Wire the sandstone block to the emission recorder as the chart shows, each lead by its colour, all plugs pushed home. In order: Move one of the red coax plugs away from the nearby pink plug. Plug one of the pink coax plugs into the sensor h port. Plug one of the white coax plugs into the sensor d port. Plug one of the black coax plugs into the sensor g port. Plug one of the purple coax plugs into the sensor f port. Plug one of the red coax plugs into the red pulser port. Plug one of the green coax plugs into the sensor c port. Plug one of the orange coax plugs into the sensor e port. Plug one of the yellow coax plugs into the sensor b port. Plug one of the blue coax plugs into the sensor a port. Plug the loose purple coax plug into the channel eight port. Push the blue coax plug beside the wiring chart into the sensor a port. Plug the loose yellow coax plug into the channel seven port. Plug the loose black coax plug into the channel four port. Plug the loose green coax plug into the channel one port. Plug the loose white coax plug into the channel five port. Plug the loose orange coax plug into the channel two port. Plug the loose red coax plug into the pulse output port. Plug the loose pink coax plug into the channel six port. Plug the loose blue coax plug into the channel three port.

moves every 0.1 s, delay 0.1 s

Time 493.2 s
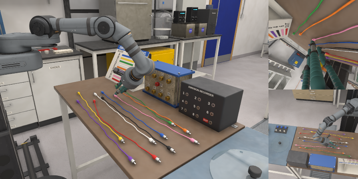C522 R479608506453564561538577448028e472519468

R501503501
hold
hold
R498501502
R496501504
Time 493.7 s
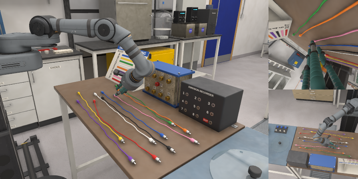C522 R479609507454564561538577449028e472520468

R493502509500500499500
R491504512
R490506514
R491509512
R495511507
